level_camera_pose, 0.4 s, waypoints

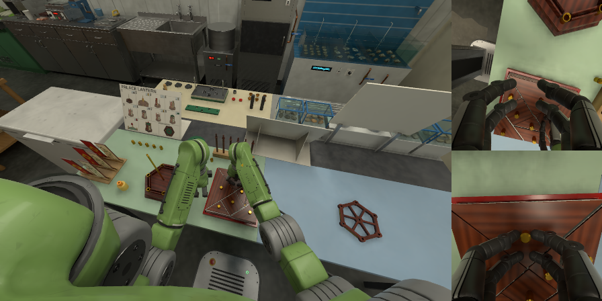R 58 750 376, 1 100 2, 97 0 -24, 14, tips 18 -16 145, 18 14 145, -18 11 144, -18 -13 144. L -102 641 290, -2 100 0, -3 0 100, 30, tips 18 23 147, 18 -23 146, -18 -23 147, -18 23 147. Base. Camera 1659, 0 79 61, 100 0 0
R514688344501600502597500476014t500500500i500500500m500500500r500500500 L474660323498600500497500600030t500500500i500500500m500500500r500500500 B500500500

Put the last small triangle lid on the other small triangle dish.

R514680344501600502597500477012t500501501i500499501m500503501r500498501 L474660323498600500497500600029i500501500
